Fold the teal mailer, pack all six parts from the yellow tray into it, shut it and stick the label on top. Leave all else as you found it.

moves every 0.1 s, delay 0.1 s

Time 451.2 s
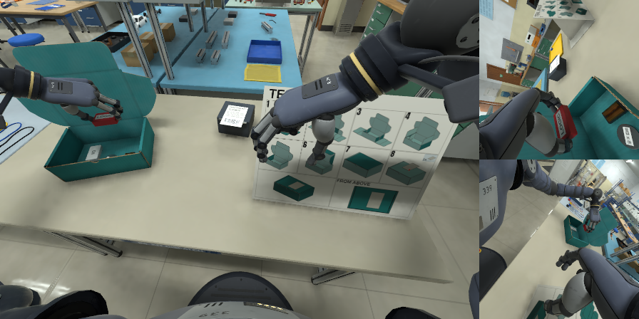C551 R523554299501600500402501518066t515506625i523587625m507587625r490540566l479539559e615546293 L405581358499591541403509477056t514490624i524419626m507418625r490458556l478458551e376576268 E502550

L499540508
L501538502
L501537500
L501534500
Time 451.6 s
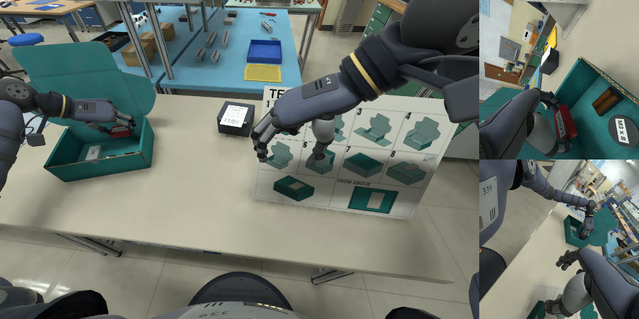C551 R523554299501600500402501518066t515506625i523587625m507587625r490540566l479539559e615546293 L405598361499591541403509478056t514490624i524419626m507418625r490458556l478458551e378582265 E502550

L500527499
L499519499t502475496m499511498r500499500
L500509499
hold
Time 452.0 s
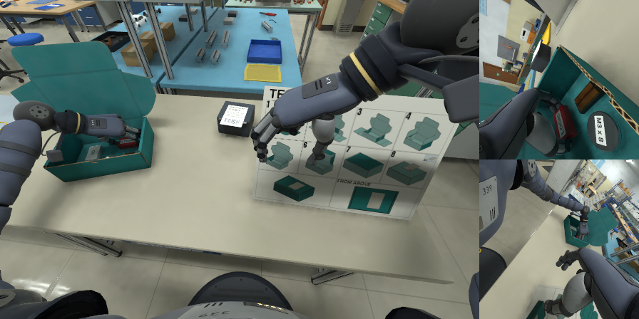C551 R523554299501600500402501518066t515506625i523587625m507587625r490540566l479539559e615546293 L405609361499591541403509477056t514490624i524419626m506418625r490457556l478458551e379585263 E502550

L500500500
hold
Lt502481498i499510499m500508499
Lt500494500i500503500m500503500
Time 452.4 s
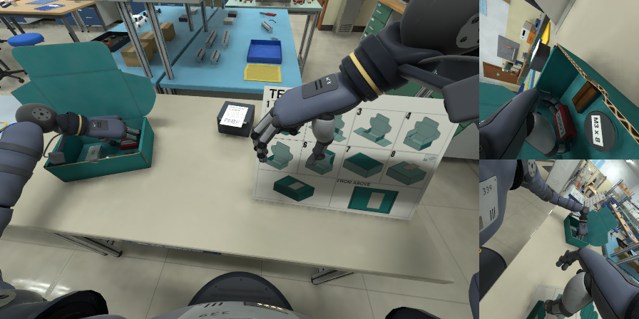C551 R523554299501600500402501518066t515506625i523587625m507587625r490540566l479539559e615546293 L405609361499591541403509477056t514489624i524418626m506419625r490457556l478458551e378585263 E502550

Lt500501500i500499500m500499500
Lt500502500i500498500m500498500
Lt500503500i500497500m500497500
Lt500504500i500496500m500496500
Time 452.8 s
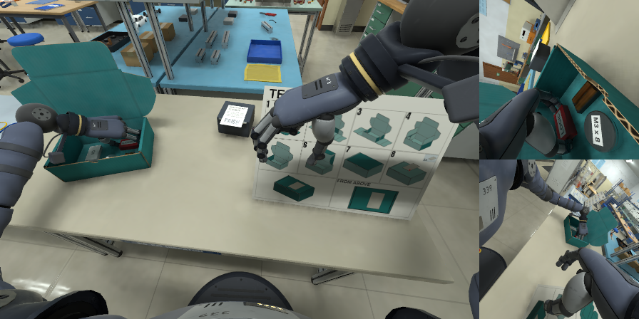C551 R523554299501600500402501518066t515506625i523587625m507587625r490540566l479539559e615546293 L405609361499591541403509477061t514492624i524416626m506416625r490457556l478458551e378585263 E502550

Lt501504500i500496500m500495500r500502504l500501502
Lt501502500r500501503l501502505
L500497500r500502506l500501503
L500482499r500500504l500500502
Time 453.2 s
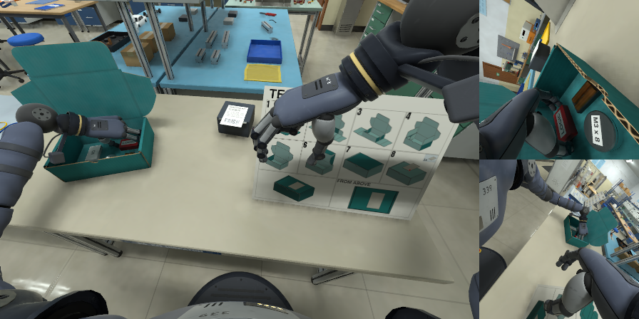C551 R523554299501600500402501518066t515506625i523587625m507587625r490540566l479539559e615546293 L405609361499591541403509477069t515496624i524412626m506412625r490458559l478460555e378585263 E502550

L500465497t500499500r500500504l500500502
L500456497m501500500r500500502
L500455496r500500502
L501455492r500500502l500500502
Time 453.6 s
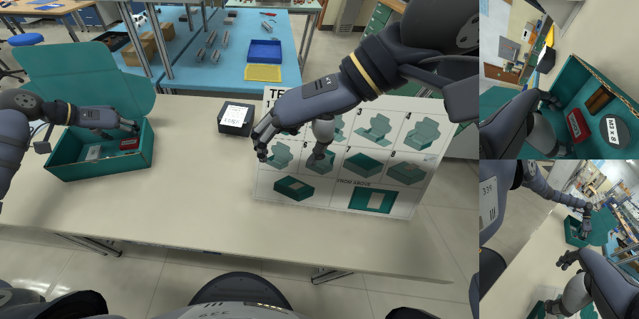C551 R523554299501600500402501518066t515506625i523587625m507587625r490540566l479539559e615546293 L405595360499591541403509477068t515495624i524412626m506411625r490459564l478460557e376579266 E502550

L503455487
L505455480r500501501
L505459476r500501501l501500501
L503475484
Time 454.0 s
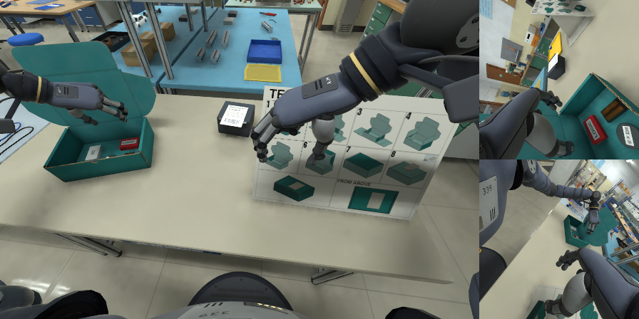C551 R523554299501600500402501518066t515506625i523587625m507587625r490540566l479539559e615546293 L407575353499591541403509477068t515495624i524412626m507411625r490459566l478460559e373572265 E502550

L501491495l501501501
hold
hold
hold
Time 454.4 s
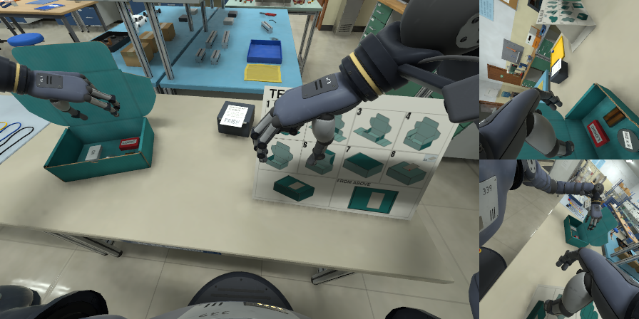C551 R523554299501600500402501518066t515506625i523587625m507587625r490540566l479539559e615546293 L407571351499591541403509477068t515495624i524412626m507411625r490460566l479461560e373571264 E502550

B500500496
B500500487
B500500475
L502500500 B500500465
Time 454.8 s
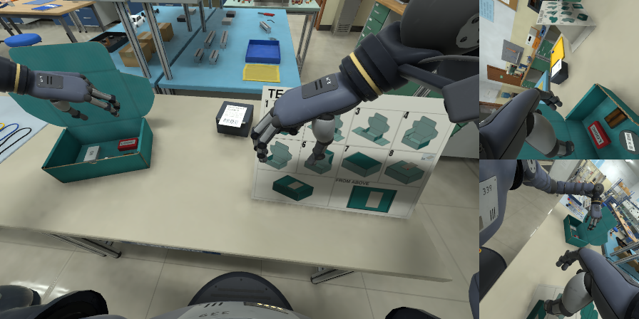C551 R524554299501600500402501518066t515506625i523587625m507587625r490540566l479539559e616546293 L407571351499591541403509477068t515495624i524412626m507411625r490460566l479461560e373571264 E502550

R502500500 B500500457
B500500449
L501500500 B500500441
L501500501 B500500434
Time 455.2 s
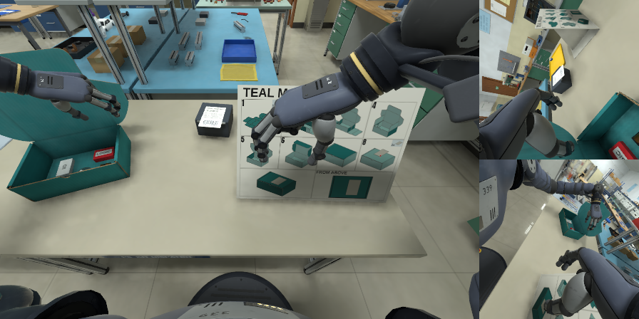C551 R524554299501600500402501518066t515506625i523587625m507587625r490540566l479539559e616547293 L407571351499591541403509477068t515495624i524412626m507411625r490460566l479461560e373571264 E502550

B500500429
R501500499 B500500425
B500500422
B500500419
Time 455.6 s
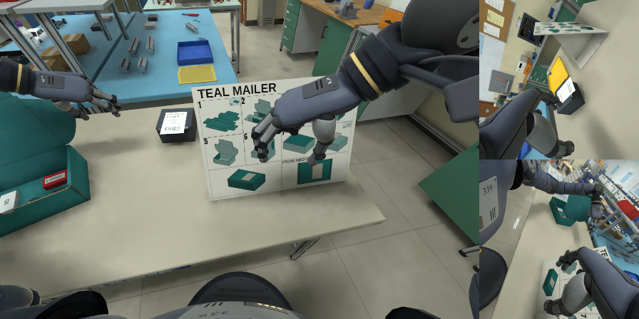C551 R524554299501600500402501518066t515506625i523587625m507587625r490540566l479539559e618547289 L408571351499591541403509477068t515495624i524412626m507411625r490460566l479461560e375571269 E502550

B500500418
L501499500 B500500419
B500500421
B500500424
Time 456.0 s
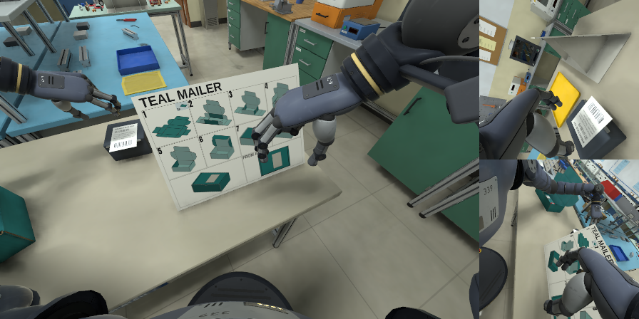C551 R524554299501600500402501518066t515506625i523587625m507587625r490540566l479539559e618547289 L408571351499591541403509477068t515495624i524412626m507411625r490460566l479461560e374571269 E502550

B500500429
B500500434
L499500499 B500500441
B500500448
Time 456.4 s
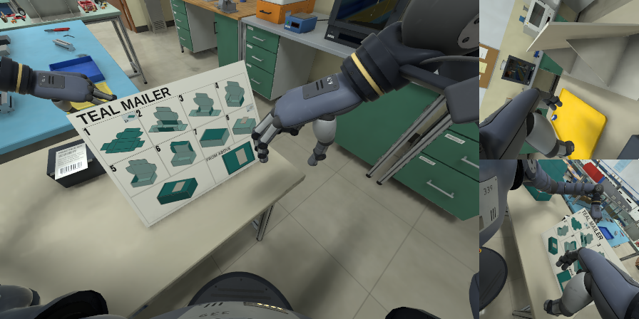C551 R524554299501600500402501518066t515506625i523587625m507587625r490540566l479539559e617547290 L408571351499591541403509477068t515495624i524412626m507411625r490460566l479461560e374571267 E502550

B500500456
B500500465
B500500475
R499500500 L499500499 B500500485
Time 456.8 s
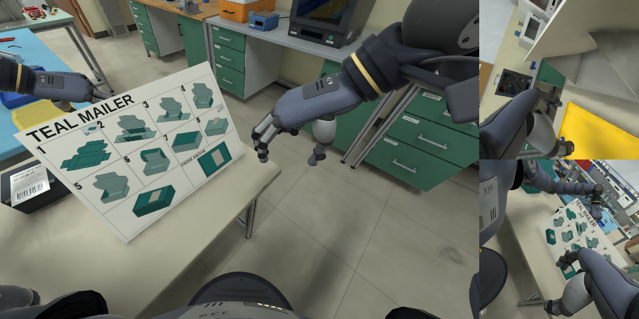C551 R524554299500600500402501518066t515506625i523587625m507587625r490540566l479539559e615547293 L407571351499591541403509477068t515495624i524412626m507411625r490460566l479461560e373571265 E502550

L498500499
L498500499
hold
hold
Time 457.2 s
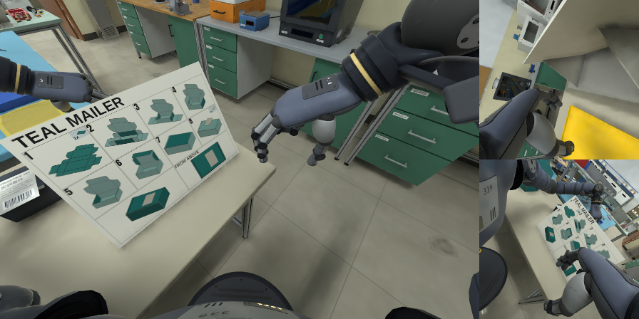C551 R524555299501600500402501518066t515506625i523587625m507587625r490540566l479539559e615547293 L407571351499591541403509477068t515495624i524412626m507411625r490460566l479461560e373571264 E502550

R500500500
hold
hold
L499509526505493500500t500495500i500504500m500505500
L499519552511486500500t500488500i500511500m500512500
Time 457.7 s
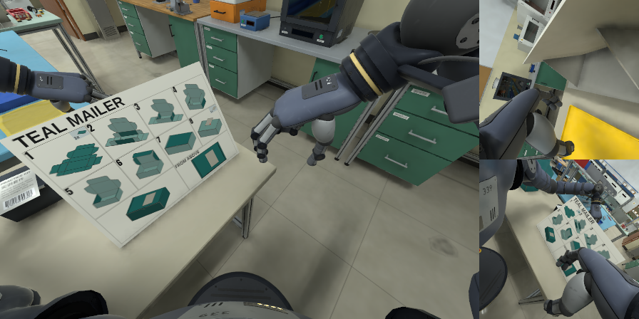C551 R523554299501600500402501518066t515506625i523587625m507587625r490540566l479539559e615547293 L407572355497590544404510474066t515494624i524413626m507412625r490460566l479461560e374573266 E502550

L500522563513483500500t500488500m500512500
L500520562513483500500t500489500i500511500m500511500
L500520561513483500500t501496500i499502500m500502500r500500499l500500499
L500522558513484500500t501500500i500504500m500502500r500499500l500499500
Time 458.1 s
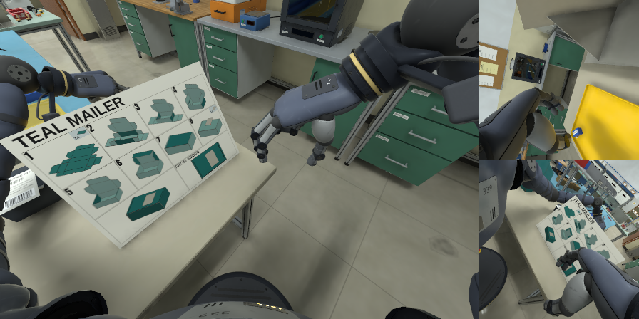C551 R523555299501600500402501518066t515506625i523587625m507587625r490540566l479539559e615546293 L406581382485581557413517454040t515481624i524425626m507426625r490460566l479461560e382581276 E502550

L500529543510488501500t500499500i500504500m500502500r500499500l500499500
L499532524506493501500t500490498i500508498m499507498r500500498l500500499
L499521510t500497500i500502500m500501500r500501500l500501500
L499507503502499500500i500498500
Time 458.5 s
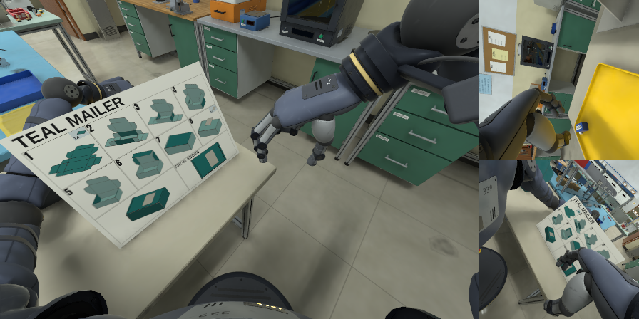C551 R523555299501600500402501518066t515506625i523587625m507587625r490540566l479539559e615546293 L405592395478576561419521445030t515475624i524431625m506430624r490460565l478461559e389587280 E502550

L500501500m500498501r500500501
Lt500502500
hold
hold
L500499500e495495498
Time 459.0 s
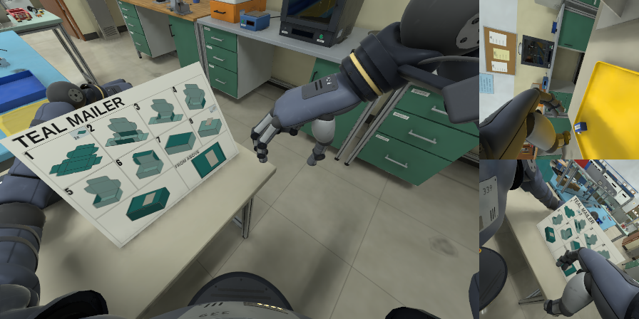C551 R523555299501600500402501518066t515506625i523587625m507587625r490540566l479539559e615547293 L405593395478575562419521445036t515479624i524428625m506428625r490460566l478461559e389587280 E502550

Le488486496
Le484479495
Le485478495
Le486477495
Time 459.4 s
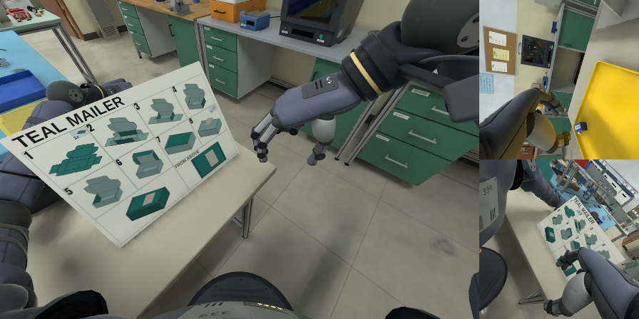C551 R523554299501600500402501518066t515506625i523587625m507587625r490540566l479539559e615546293 L405592395477575562419521445036t515479624i524428625m506428625r490460566l478461559e383580278 E502550

Le488478496
Le490479497
Le491479498
Le492480498
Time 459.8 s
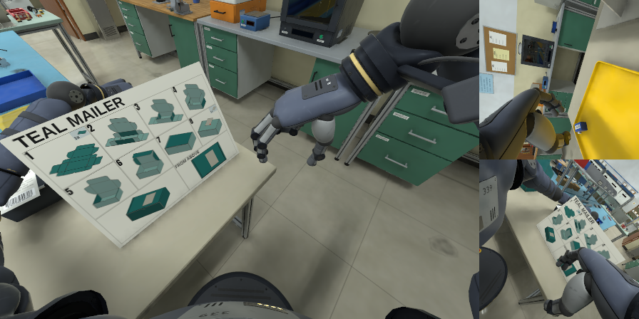C551 R523555299501600500402501518066t515506625i523587625m507587625r490540566l479539559e615547293 L405593395477575562419521445036t515479624i524428625m506428625r490460566l478461559e378570277 E502550

Le494481499
Le495482499
Le496483500
Le497484501
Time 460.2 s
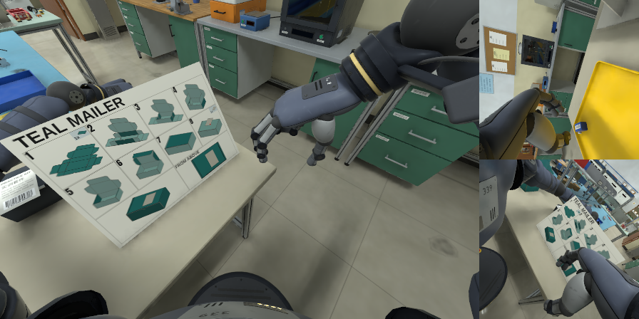C551 R523555299501600500402501518066t515506625i523587625m507587625r490540566l479539559e615547293 L405593395478575562419521445036t515479624i524428625m506428625r490460566l478461559e376562277 E502550

hold
hold
hold
L496507511500503501500t500499500
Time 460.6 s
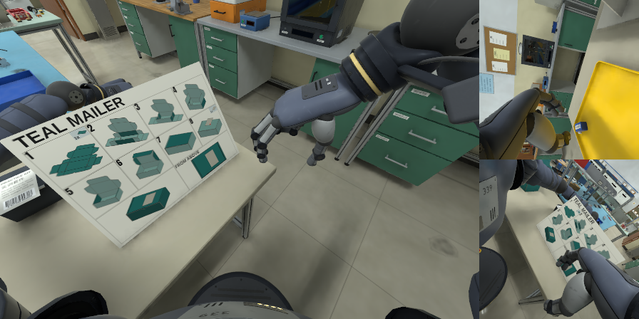C551 R523555299501600500402501518066t515506625i523587625m507587625r490540566l479539559e615547293 L405592395478575562419521445036t515479624i524428625m506428625r490460566l478461559e376560277 E502550

L491514523501505501500t500494500i500503500m500502500r500500499
L489518528501505501500t500499500i500501500m501500500r500499500
L490518525500504502500t500494499i500503499m500503499r500500499l501499499
L494519515500503502500t500502500i500499500m500501500r500500501l501500500
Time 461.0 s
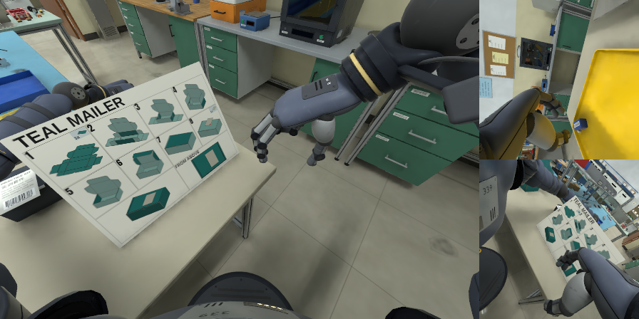C551 R523555299501600500402501518066t515506625i523587625m507587625r490540566l479539559e615547293 L401599405481575564415520451031t515475624i524430625m507429625r490460566l479461559e383566286 E502550

L498519506i500499500
L500512502m500499501
L500504501
hold
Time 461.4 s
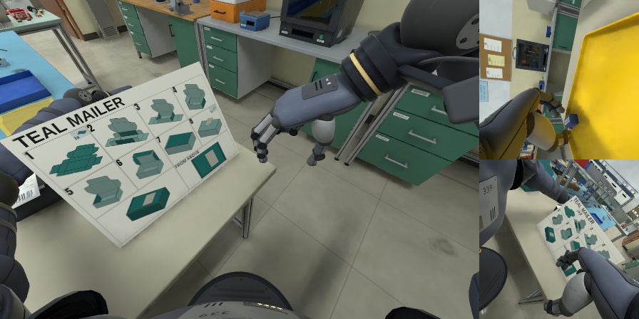C551 R523555299501600500402501518066t515506625i523587625m507587625r490540566l479539559e615547293 L401605407481574564414519452033t515477624i524429625m506429625r490460566l479461560e386569288 E502550

hold
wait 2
L500504500
L499508500
L499510500
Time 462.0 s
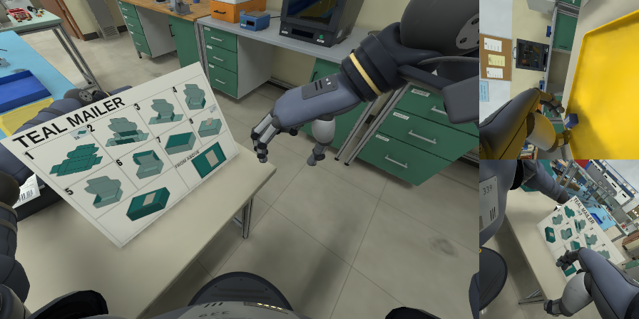C551 R523555299501600500402501518066t515506625i523587625m507587625r490540566l479539559e615547293 L401606407481574564414519452033t515477624i524429625m506429626r490460566l479461560e386570288 E502550

L499510501
L500506501
hold
hold
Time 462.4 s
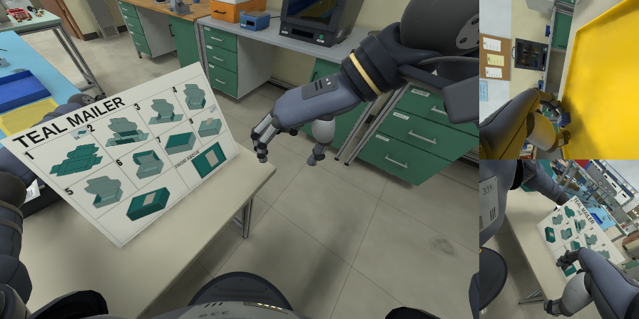C551 R523555299501600500402501518066t515506625i523587625m507587625r490540566l479539559e615547293 L400609407481574564414519452033t515477624i524429625m506429626r490460566l479461560e387571288 E502550

hold
Lt500495500i500504500m500506499
hold
Li500504500m500505500
Lt500496500i500504500m500504500
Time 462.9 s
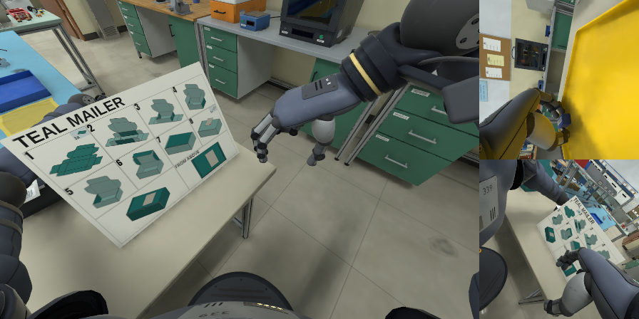C551 R523555299501600500402501518066t515506625i523587625m507587625r490540566l479539559e615547293 L400609407481574564414519452025t515473624i524432625m506434625r490460566l479461560e387571288 E502550

Li500504500m500504500
Lt500497500i500504500m500505500
Lt500501500i500504500m500499500
Li500504500m500499500
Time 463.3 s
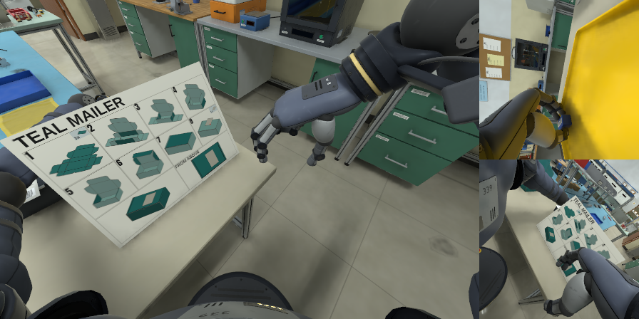C551 R523555299501600500402501518066t515506625i523587625m507587625r490540566l479539559e615547293 L400609407481574564414519452019t515471624i524437625m506437626r490460566l479461560e387571288 E502550

Li500504500
Li500505500
Lt500496499i500501499m500502499
Lt501489497i499503498m500505498r500500498l500499498
